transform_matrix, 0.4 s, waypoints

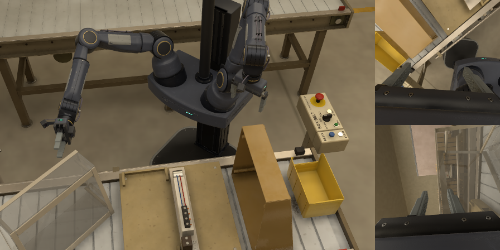R 767 -134 306, 81 59 1, 1 1 -100, 40. L 248 369 458, 0 0 -100, 0 -100 0, 110. Camera 1305 833 1628, -54 -37 -76, -59 81 2
right matrix: 0.590 0.007 0.807 0.767 -0.807 0.010 0.590 -0.134 -0.004 -1.000 0.011 0.306; gripper: 0.040
left matrix: 1.000 0.001 -0.002 0.248 0.001 -1.000 -0.001 0.369 -0.002 0.001 -1.000 0.458; gripper: 0.110

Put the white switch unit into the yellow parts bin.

right matrix: 0.594 0.007 0.805 0.728 -0.805 0.009 0.594 -0.193 -0.003 -1.000 0.011 0.328
left matrix: 1.000 0.000 -0.001 0.248 0.000 -1.000 0.000 0.369 -0.001 0.000 -1.000 0.458
